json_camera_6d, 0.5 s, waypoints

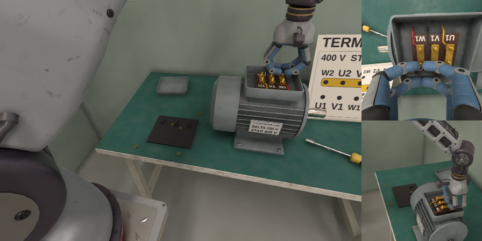R 304 -146 577, 7 74 67, -96 -13 24, 4, tips 18 -11 131, 18 9 130, -18 6 129, -18 -7 129. Base. Camera 535, -7 -73 -68
{"arm": {"position": [0.304, -0.146, 0.577], "rotation": [-0.259, 0.665, -0.701, -0.964, -0.127, 0.235], "gripper": 0.004, "thumb": [0.018, -0.011, 0.131], "index": [0.018, 0.009, 0.130], "middle": [-0.018, 0.006, 0.129], "ring": [-0.018, -0.007, 0.129]}, "base": [0.000, 0.000, 0.000]}

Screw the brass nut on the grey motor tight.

{"arm": {"position": [0.311, -0.143, 0.577], "rotation": [-0.596, 0.570, -0.566, -0.800, -0.359, 0.482], "gripper": 0.000, "thumb": [0.018, -0.008, 0.129], "index": [0.018, 0.004, 0.128], "middle": [-0.018, 0.004, 0.128], "ring": [-0.018, -0.004, 0.128]}, "base": [0.000, 0.000, 0.000]}
